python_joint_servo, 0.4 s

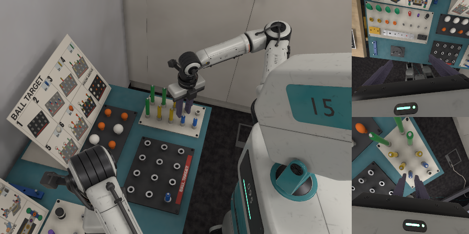R joints 70 110 -80 126 -90 78 -102, 258 -472 938, 0 0 -100, -87 -49 0, 29. L joints 121 14 -90 71 116 -107 60, 470 59 1216, 0 0 -100, 0 -100 0, 128. Torso joints 400. Camera 374 313 1949, -7 -60 -80, -100 4 6
right.servo_j([1.217, 1.914, -1.405, 2.204, -1.578, 1.363, -1.781])
right.gripper.move(0.029)
left.servo_j([2.107, 0.248, -1.569, 1.231, 2.030, -1.859, 1.053])
left.gripper.move(0.128)
torso.move(0.400)

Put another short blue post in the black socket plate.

right.servo_j([1.194, 1.908, -1.440, 2.207, -1.610, 1.314, -1.770])
